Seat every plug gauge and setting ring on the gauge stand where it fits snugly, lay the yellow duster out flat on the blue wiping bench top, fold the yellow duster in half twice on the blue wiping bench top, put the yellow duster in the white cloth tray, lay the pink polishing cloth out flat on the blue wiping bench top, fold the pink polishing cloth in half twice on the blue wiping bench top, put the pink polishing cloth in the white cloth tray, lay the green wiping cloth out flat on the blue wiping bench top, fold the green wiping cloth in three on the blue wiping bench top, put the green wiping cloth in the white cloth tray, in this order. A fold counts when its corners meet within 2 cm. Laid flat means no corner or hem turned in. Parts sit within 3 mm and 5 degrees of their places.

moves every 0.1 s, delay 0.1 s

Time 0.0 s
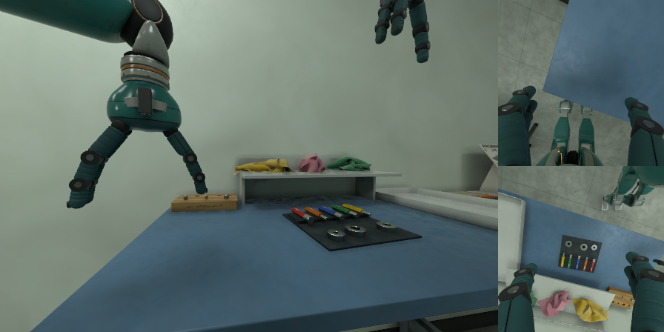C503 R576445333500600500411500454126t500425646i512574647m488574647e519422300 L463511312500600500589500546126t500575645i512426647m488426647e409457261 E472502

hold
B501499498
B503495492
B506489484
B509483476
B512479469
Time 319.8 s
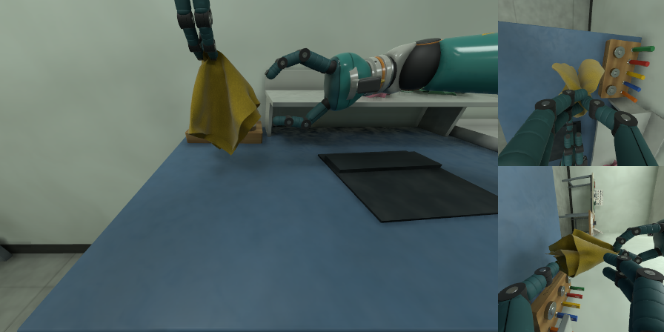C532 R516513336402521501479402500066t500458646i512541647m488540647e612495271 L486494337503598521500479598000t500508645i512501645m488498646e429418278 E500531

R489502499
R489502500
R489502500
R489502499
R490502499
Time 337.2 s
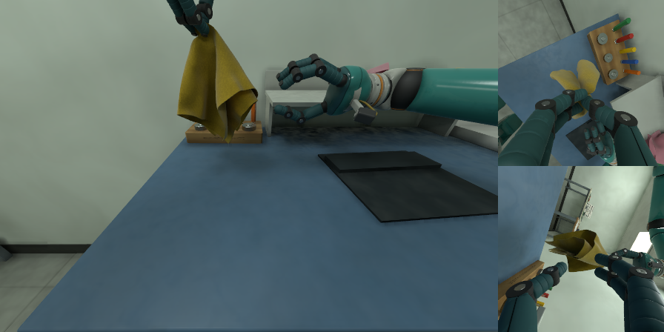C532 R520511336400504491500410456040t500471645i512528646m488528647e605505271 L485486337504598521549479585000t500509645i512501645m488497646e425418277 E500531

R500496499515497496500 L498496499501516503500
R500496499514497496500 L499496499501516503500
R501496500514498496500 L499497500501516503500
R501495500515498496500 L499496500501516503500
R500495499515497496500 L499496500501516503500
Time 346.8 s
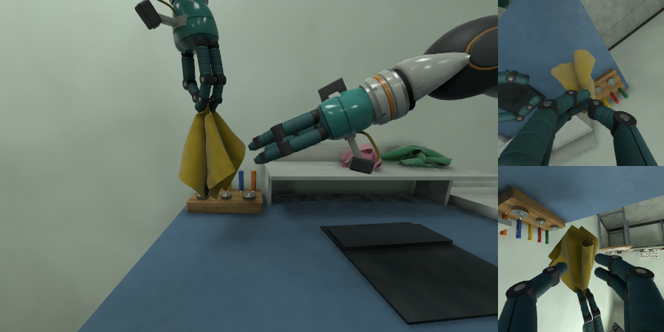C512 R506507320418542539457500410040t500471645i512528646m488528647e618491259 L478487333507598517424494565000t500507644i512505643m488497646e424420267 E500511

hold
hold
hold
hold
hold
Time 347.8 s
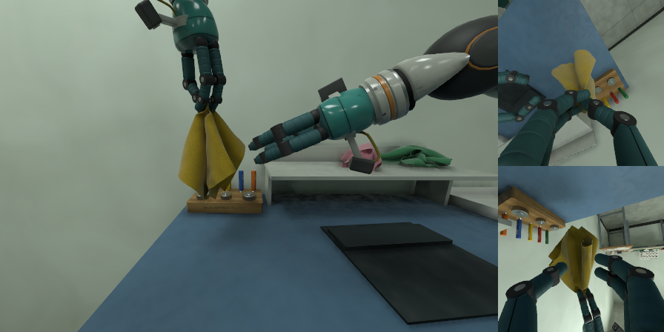C512 R506507320418542539457500410040t500471645i512528646m488528647e618491259 L478487333507598517424494565000t500507644i512505643m488497646e424420267 E500511

hold
hold
R500500500500500501500t500505500i500495500m500495500 L500498500501502501500
R500499501501500502500 L500495500501505501500
R499498501502499505500t500505500m500495500 L500490500502510502500
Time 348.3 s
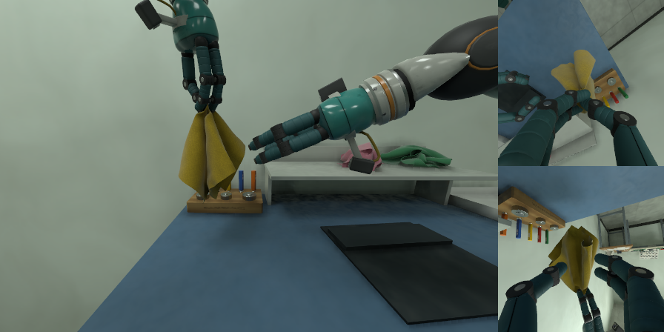C512 R506507320418542539457500410038t500472645i512527646m488527647e618491259 L478487333507598518425493566000t500507644i512505643m488497646e424420267 E500511

R499498502503498507500t500505500i500496500m500495500 L500487500503514503500
R499498502503498508500t500503500i500498500m500498500 L501485500503516504500
R500497502503498508500t500507498i500494499m500494498 L501486500502515504500
R500498503503498508500t500502500i500499500m500498500 L501486500503516503500
R500498503504498507500t500506498i500496499m500495499 L500486500503516503500
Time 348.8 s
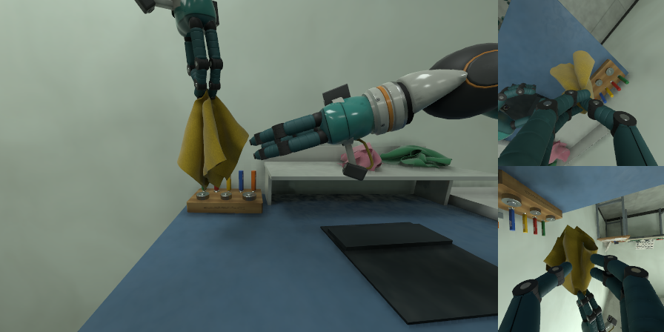C512 R505506321412530538460499408025t500479645i512521646m488520646e619496257 L478481333506598520443487581000t500507644i512505643m488497646e424419266 E500511

R499498502504498508500t500498501i500500501m500502501 L499485500503516504500
R499498502503499508500 L499485500503516504500
R498498502503499508500 L500485500503516504500
R498497502504498508500m500501500 L500485500503516504500
R499498502503498508500 L499485499503516504500
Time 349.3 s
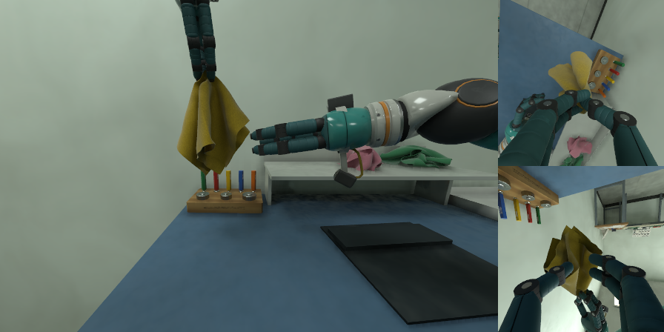C512 R505504322408513536463500407023t500480645i512520647m488520647e615510254 L478472333506597524474478594000t500507644i512505643m488497646e422418265 E500511

R499498503503498508500 L499484500503516504500
R497497503503498507500 L499485500503516504500
R496496503503498507500 L500486500503516504500
R495496503502499507500 L501486500503515505500
R494496502502499507500 L501485500504515505500e504494496
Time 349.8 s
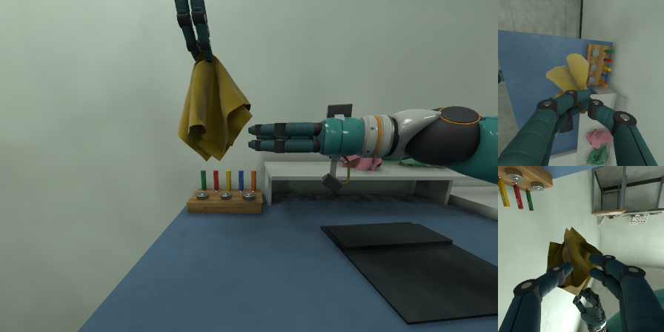C512 R504502324406499533467500406023t500479645i512520647m488520646e609521252 L477465333507596527502472596000t500507644i512505643m488497647e421417264 E500511

R494496503502498507500e483519500 L501484500504516505500
R493495503503498508500 L500484500504516505500
R493499503502498507500 L499488500503515506500
R494494504503498507500 L500481499504515505500
R494495503502498507500 L500483499504515505500
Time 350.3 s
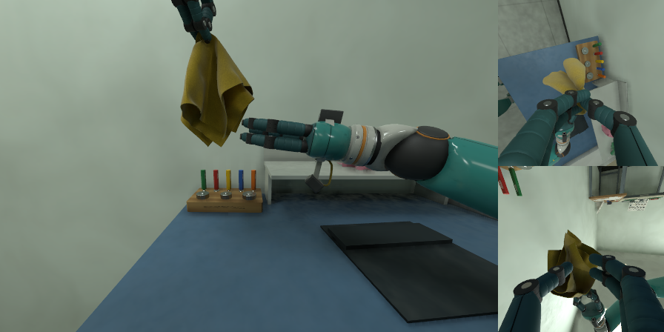C512 R500499325406484529470500405023t500479645i512520647m488520646e598532252 L477455333506594533535467588000t500507644i512505643m488497647e422414262 E500511

R493497502502499507500 L500485500503516505500
R493496503502499507500 L500485500503515505500
R493497504502498507500 L500487499503514505500
R495497503502499505500 L500489498503511504500
R497498502501499503500 L500493499502507502500
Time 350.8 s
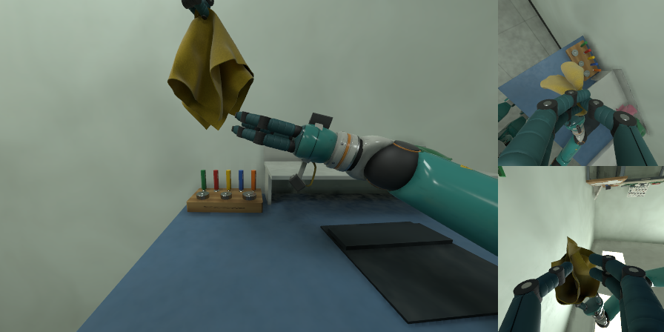C512 R497497327408472526473500404023t500479645i512520647m488520646e589538252 L477448333507593536559467574000t500507644i512505643m488497647e422414261 E500511

R499499501 L500497500501504501500
hold
L500500500
hold
hold
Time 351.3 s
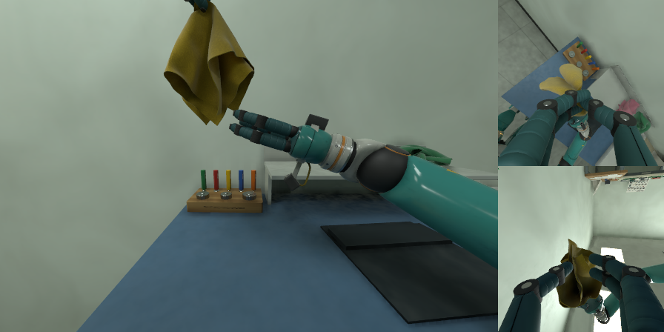C512 R496496327408469525474500403023t500479645i512520647m488520646e586538252 L477446333507592537565467569000t500507644i512505643m488497647e422414261 E500511

hold
hold
hold
hold
hold
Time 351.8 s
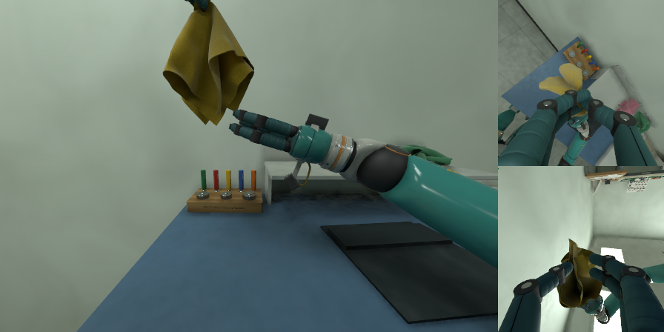C512 R496496327408469525474500403023t500479645i512520647m488520646e586538252 L477446332507592537564467569000t500507644i512505643m488497647e422414261 E500511

hold
hold
hold
hold
hold
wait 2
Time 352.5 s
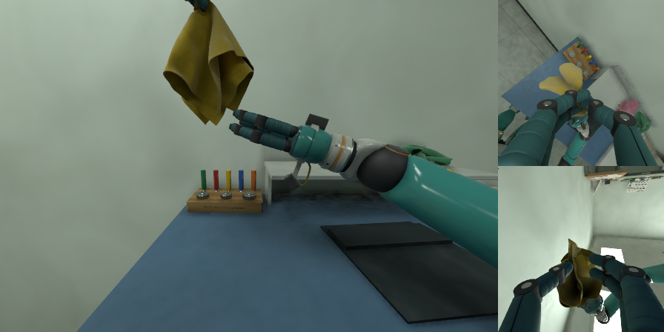C512 R496496327408469525474500403023t500479645i512520647m488520646e586538252 L477446332507592537564467569000t500507644i512505643m488497647e422414261 E500511

hold
hold
R497501503500499501500t500505500i500495500m500495500
R495502505500497501500
R493502508501495502500t500502500i500498500m500499500
R492502508501494502500t500506498i500494498m500495499
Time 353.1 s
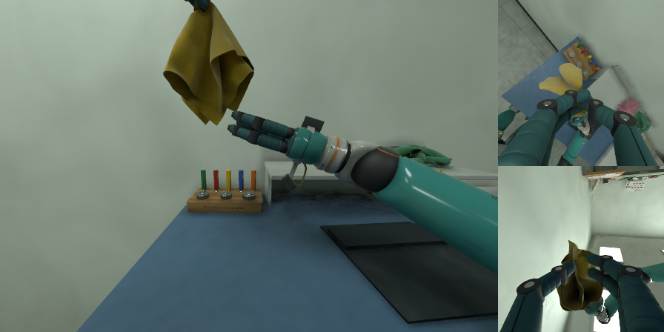C512 R494497329408468521478500402016t500483645i512516647m488516646e582538254 L477446332507592537564467569000t500507644i512505643m488497647e422414261 E500511

R491503509500493502500t500501500i500499500m500499500
R491503509500493502500
R491502509500494502500t500498501
R491502508500494502500i500501500
R493502507501495502500
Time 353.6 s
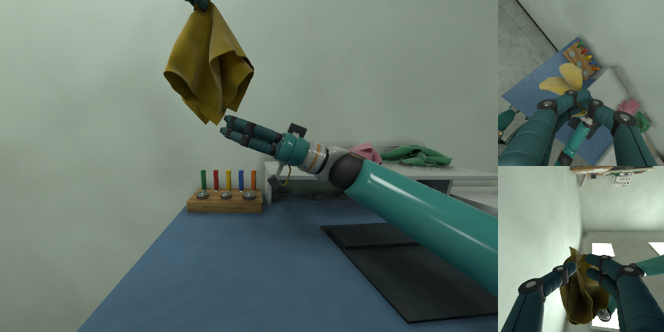C512 R489498333407464509490500400013t500484645i512515647m488515646e573535261 L477446332507592537564467569000t500507644i512505643m488497647e422414261 E500511

R494502506501496501500
hold
R499500501500499500500
R500501500
hold
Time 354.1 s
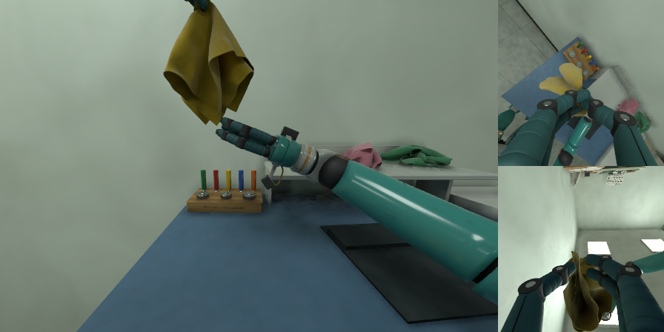C512 R488499335407463505494501400014t500484645i512515647m488515646e570533264 L477446332507592537564467569000t500507644i512505643m488497647e422414261 E500511

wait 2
R498498501
R495497501
R493496501
R493495501
R494493501
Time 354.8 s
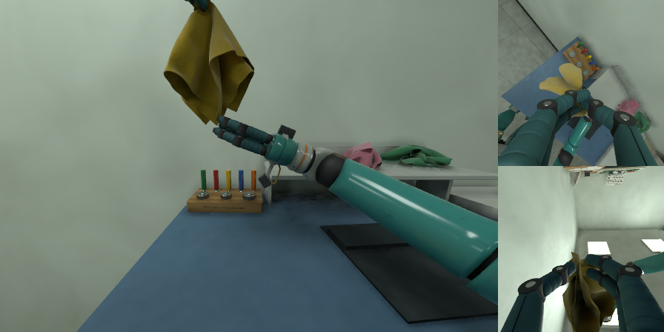C512 R485497335407463505494501400014t500484645i512515647m488515646e569532265 L477446332507592537564467569000t500507644i512505643m488497647e422414261 E500511

R495493501
R496492501
R497491500
R498492500
R498495500
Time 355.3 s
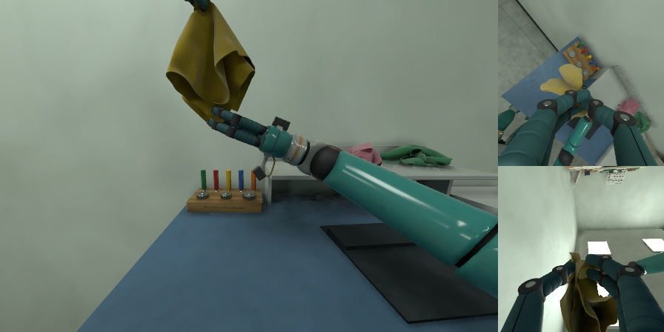C512 R483494336407463505494501400014t500484645i512515647m488515646e568531266 L477446332507592537564467569000t500507644i512505643m488497647e422414261 E500511

R499498500
hold
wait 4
Rt500501500i500499500
Rt500505500i500495500m500496500
hold
